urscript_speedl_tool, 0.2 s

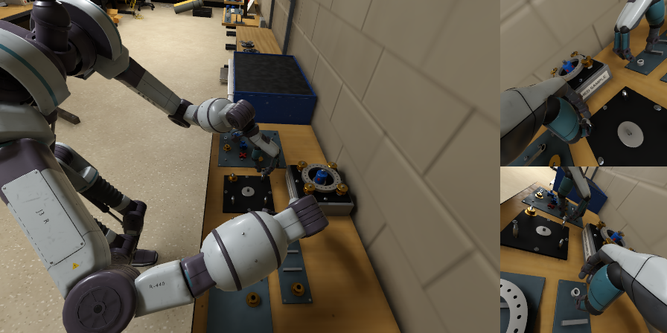R 192 693 477, -1 100 0, 34 0 94, 39, tips 21 28 153, 34 87 155, 9 88 154. L 113 673 741, 0 100 0, -99 0 16, 9, tips 22 -40 153, 34 -69 155, 9 -71 155. Base. Camera 1554, 6 66 75, 100 -8 0

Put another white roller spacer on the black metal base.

speedl(in_tool([0.002, -0.002, 0.065, 0.00, 0.00, 0.00]), a=5) # right
rq_move(172) # right
set_thumb([0.000, 0.000, 0.000]) # right
set_index([0.000, 0.000, 0.000]) # right
set_middle([0.000, 0.000, 0.000]) # right
speedl(in_tool([0.006, 0.000, 0.022, 0.05, 0.03, 0.04]), a=5) # left
rq_move(255) # left
set_thumb([0.000, 0.000, 0.000]) # left
set_index([0.000, 0.000, 0.000]) # left
set_middle([0.000, 0.000, 0.000]) # left
set_base([0.000, 0.000, 0.00])
